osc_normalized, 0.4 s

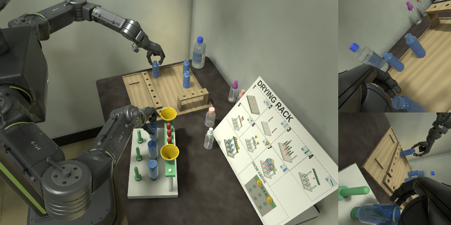R 465 -152 112, 45 -11 -88, 23 97 -1, 46, tips 12 10 104, 20 68 105, 5 69 106, -8 34 55, -18 33 50. L 561 241 93, 0 0 -100, -100 5 0, 27, tips 13 -20 105, 20 -59 106, 5 -59 105, -8 -34 55, -17 -33 50. Base. Camera 383 -762 875, 15 65 -75, 97 -24 -1

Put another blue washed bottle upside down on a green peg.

[0.000, 0.000, 0.000, 0.000, 0.000, 0.000, -0.16, 0.000, 0.000, 0.000, 0.000, 0.000, 0.000, 0.000, 0.000, 0.000, 0.000, 0.000, 0.000, 0.000, 0.000, 0.000, 0.000, 0.000, 0.000, 0.000, 0.000, 0.000, 0.62, 0.001, -0.037, 0.000, 0.000, 0.038, 0.000, 0.000, 0.032, 0.000, 0.000, 0.000, 0.000, 0.000, 0.000, 0.000, 0.000, 0.000, 0.000]
